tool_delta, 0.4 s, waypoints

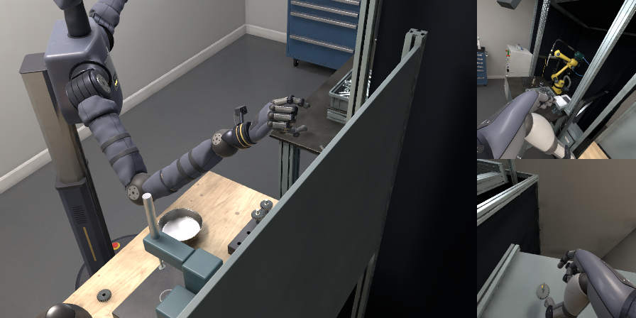R 136 631 939, 99 4 -14, 1 -97 -24, 41, tips 15 9 117, 15 86 118, 6 43 74, -10 40 66, -21 39 60. L -207 476 1569, 54 56 -63, -78 5 -63, 96, tips 15 12 123, 21 -106 124, 4 -106 125, -13 -107 122, -28 -104 102. Camera 1183, -2 62 78, 100 4 0

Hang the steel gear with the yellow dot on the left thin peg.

R501499494500500500501t500500500i500500500m500501499r500500500l500500500 L500500500
